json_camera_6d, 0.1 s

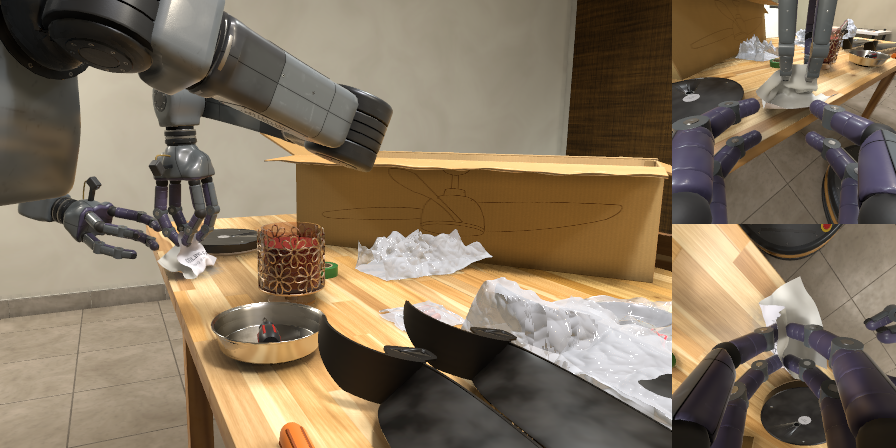R -292 22 1100, 4 98 17, -95 -1 31, 0, tips 22 -6 178, 22 11 177, -22 7 178, -22 -10 178. L -407 33 1162, 92 31 -22, -28 18 -94, 58, tips 22 39 176, 22 -38 176, -22 -38 176, -22 38 176. Camera 296, 0 -98 -18
{"right": {"position": [-0.292, 0.022, 1.100], "rotation": [-0.309, 0.174, -0.935, -0.950, -0.013, 0.312], "gripper": 0.000, "thumb": [0.022, -0.006, 0.178], "index": [0.022, 0.011, 0.177], "middle": [-0.022, 0.007, 0.178], "ring": [-0.022, -0.010, 0.178]}, "left": {"position": [-0.407, 0.033, 1.162], "rotation": [0.256, -0.934, -0.250, -0.282, 0.175, -0.943], "gripper": 0.058, "thumb": [0.022, 0.039, 0.176], "index": [0.022, -0.038, 0.176], "middle": [-0.022, -0.038, 0.176], "ring": [-0.022, 0.038, 0.176]}}

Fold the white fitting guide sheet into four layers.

{"right": {"position": [-0.297, 0.026, 1.102], "rotation": [-0.309, 0.177, -0.935, -0.949, 0.005, 0.314], "gripper": 0.000, "thumb": [0.022, 0.020, 0.164], "index": [0.022, -0.023, 0.158], "middle": [-0.022, -0.028, 0.156], "ring": [-0.022, 0.025, 0.157]}, "left": {"position": [-0.410, 0.033, 1.163], "rotation": [0.255, -0.934, -0.250, -0.284, 0.175, -0.943], "gripper": 0.060, "thumb": [0.022, 0.040, 0.176], "index": [0.022, -0.039, 0.176], "middle": [-0.022, -0.039, 0.176], "ring": [-0.022, 0.039, 0.176]}}
